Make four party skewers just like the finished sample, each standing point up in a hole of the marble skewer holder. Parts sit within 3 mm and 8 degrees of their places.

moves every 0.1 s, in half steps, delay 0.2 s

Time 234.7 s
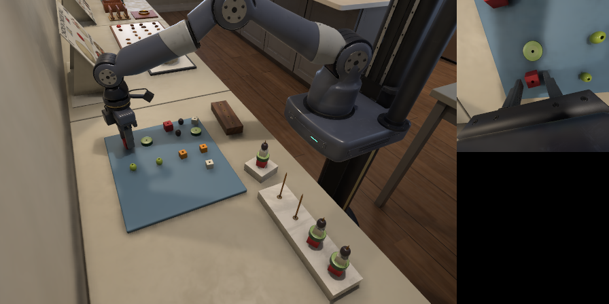C543 R434643415500600500559500419045e508546429

hold
R500498500500500500497
hold
hold
hold
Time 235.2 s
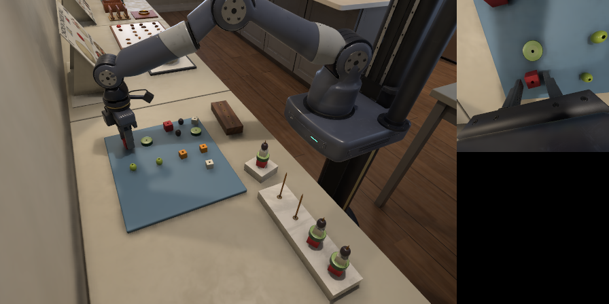C543 R434643415500600500559500419045e508546428

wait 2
R504498501500500500503
hold
R502498500500500500497
hold
R502500500500500500497
hold
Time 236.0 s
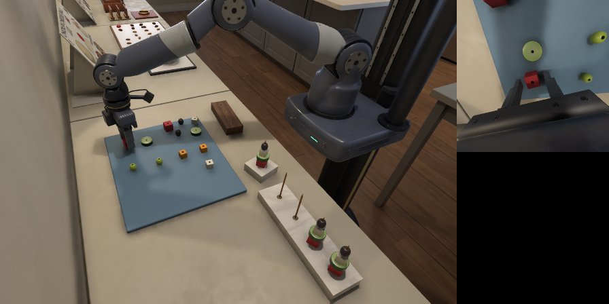C543 R434643415500600500559500419044e508546428

R502498500
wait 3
R500502500
R500504500
hold
hold
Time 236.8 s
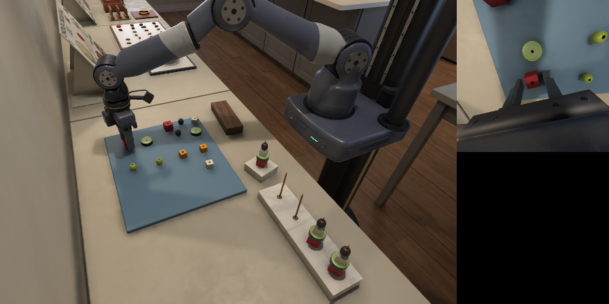C543 R434644415500600500559500419043e508547428

R502498500500500502497
hold
R502498500500500500497
hold
R501500502500500500497
hold
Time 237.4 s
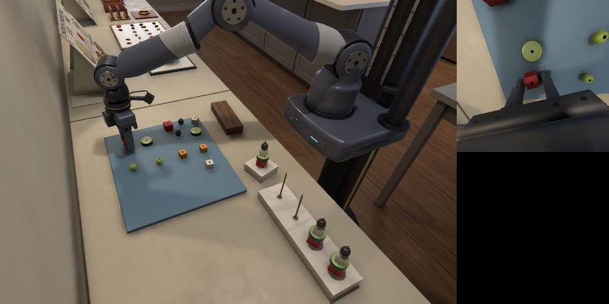C543 R434644415500600500559500419038e508546428

R502498500500500500497
hold
R500498500500500500497
hold
R502498500500500500497
